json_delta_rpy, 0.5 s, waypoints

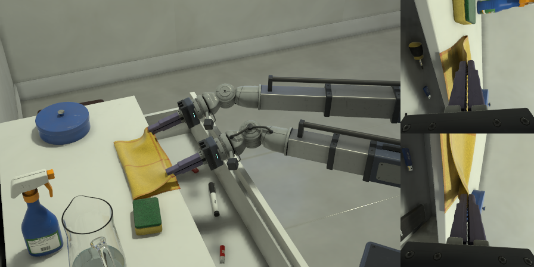R 914 228 203, 69 67 -27, 20 19 96, 2. L 774 375 203, 69 67 -27, 19 19 96, 2. Camera 223 1296 1124, 36 -72 -60, -90 -43 -3

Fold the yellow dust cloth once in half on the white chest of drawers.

{"right": {"position": {"x": -7.5, "y": -7.9, "z": -16.3}, "rotation": {"roll": -3.2, "pitch": 2.8, "yaw": -0.1}, "grip": 0.00}, "left": {"position": {"x": -7.6, "y": -6.8, "z": -16.4}, "rotation": {"roll": -3.0, "pitch": 3.0, "yaw": 0.0}, "grip": 0.01}}
